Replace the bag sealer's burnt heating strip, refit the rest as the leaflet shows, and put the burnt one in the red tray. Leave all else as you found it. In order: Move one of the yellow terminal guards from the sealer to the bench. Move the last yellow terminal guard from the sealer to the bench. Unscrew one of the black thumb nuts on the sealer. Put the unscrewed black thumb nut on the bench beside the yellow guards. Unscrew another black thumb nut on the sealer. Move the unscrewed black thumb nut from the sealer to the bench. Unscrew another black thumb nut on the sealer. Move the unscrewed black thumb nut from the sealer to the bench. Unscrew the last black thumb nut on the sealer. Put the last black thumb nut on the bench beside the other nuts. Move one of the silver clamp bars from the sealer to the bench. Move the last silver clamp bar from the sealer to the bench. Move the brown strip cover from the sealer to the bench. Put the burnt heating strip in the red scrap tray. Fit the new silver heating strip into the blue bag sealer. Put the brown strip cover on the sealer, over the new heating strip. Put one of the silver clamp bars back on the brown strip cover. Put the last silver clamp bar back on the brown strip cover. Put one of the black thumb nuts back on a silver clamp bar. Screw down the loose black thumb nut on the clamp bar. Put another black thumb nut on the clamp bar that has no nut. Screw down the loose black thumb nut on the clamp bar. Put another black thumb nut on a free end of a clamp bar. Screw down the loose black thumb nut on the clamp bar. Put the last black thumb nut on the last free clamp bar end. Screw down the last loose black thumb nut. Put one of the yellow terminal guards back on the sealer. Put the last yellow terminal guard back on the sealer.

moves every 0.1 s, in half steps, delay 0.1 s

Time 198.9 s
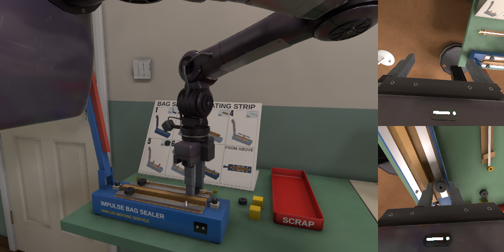C510 R504567387500600500563500578032e554472341 L404502452500600500594500465110e349426401

R498500499500602500500e498502504
R499500497500600500500e496494507
R500500500500586500500e498498504
R501498498500566500500e500504500
R499498497500536500500
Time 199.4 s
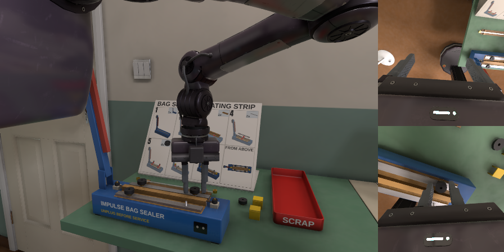C510 R504567387500600500600500499032e554472341 L404502452500600500594500465110e349426401

hold
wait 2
R501500498500500500496
hold
hold
R499498497500500500496
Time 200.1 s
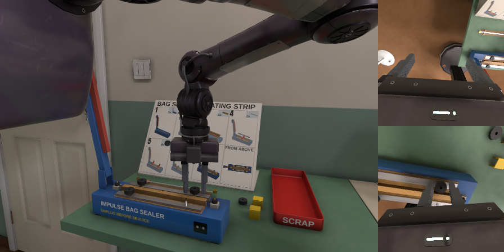C510 R504567387500600500599500489029e554473341 L404502452500600500594500465110e349426401

hold
R501498498502500501496
hold
hold
R501498498500500500506
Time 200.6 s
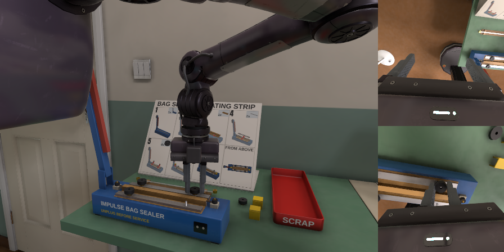C510 R503567387500600500599500489024e555473341 L404502452500600500594500465110e349426401

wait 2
R501498498500474500500
R499498497500444500500
R499498497500422500500
R499498497500406500500e495486511
R499498497500398500500e494482513
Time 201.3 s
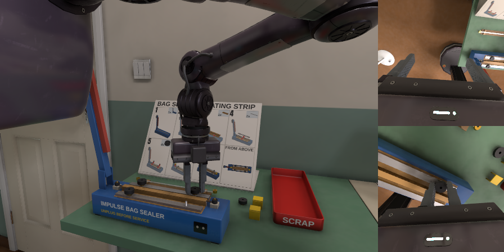C510 R504567387500600500596500527024e554472341 L404502452500600500594500465110e349426401

R499498497500396500500e496486509
R499498497500398500500e496488507
R499498497500398500500e496486509 Le507498504
R499498497500398500500e496486509
R499498497500398500500e496486509
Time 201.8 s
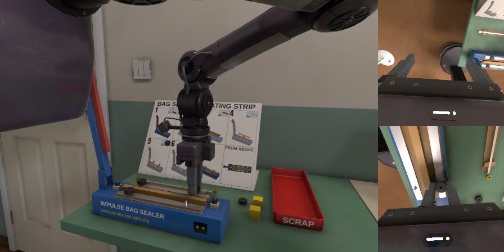C510 R503567387500600500540500592024e554468343 L404502452500600500594500465110e349426401

R499498497500398500500e496486507
R499498497500398500500e496484507
R499498497500398500500e493486510
R499498497500396500500e493484510
R499498497500398500500e493484510
